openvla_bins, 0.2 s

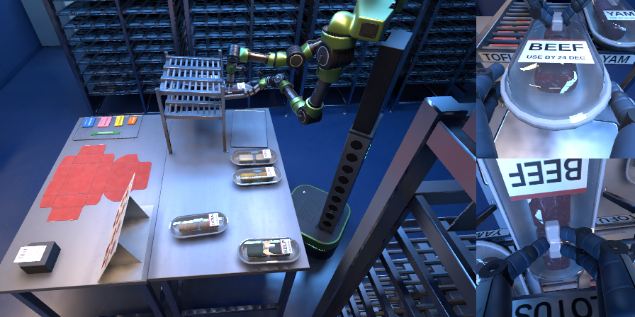R -56 -465 1826, -12 76 64, 7 65 -76, 10, tips 0 -15 144, 12 11 145, -12 12 145. L 48 -441 1861, -93 32 18, -7 -63 78, 116, tips 0 67 146, 12 -66 147, -12 -66 147. Base. Camera 1289, 0 -72 -69

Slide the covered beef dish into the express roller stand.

128 128 128 128 128 128 0 128 128 128 128 128 128 128 128 128 127 128 128 128 128 128 235 128 128 128 128 128 128 128 128 128 128 128 128
